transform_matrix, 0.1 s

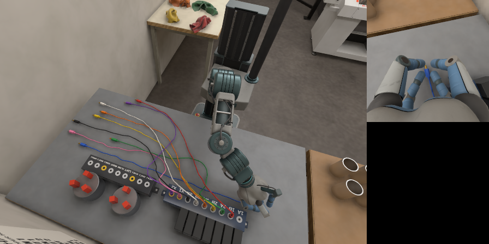R 690 357 63, 12 66 -74, 61 -64 -47, 25, tips 0 -22 157, 22 0 157, 0 22 157, -23 0 158. Base. Camera 929 117 806, -52 -22 -83, -42 91 2
matrix: 0.784 0.609 0.117 0.690 0.397 -0.637 0.661 0.357 0.477 -0.472 -0.741 0.063; gripper: 0.025; thumb: 0.000 -0.022 0.157; index: 0.022 0.000 0.157; middle: 0.000 0.022 0.157; ring: -0.023 0.000 0.158
base: 0.000 0.000 0.000

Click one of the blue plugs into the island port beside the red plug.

matrix: 0.788 0.603 0.125 0.689 0.388 -0.644 0.660 0.360 0.478 -0.471 -0.741 0.043; gripper: 0.023; thumb: 0.000 -0.020 0.157; index: 0.020 0.000 0.157; middle: 0.000 0.020 0.157; ring: -0.020 0.000 0.158
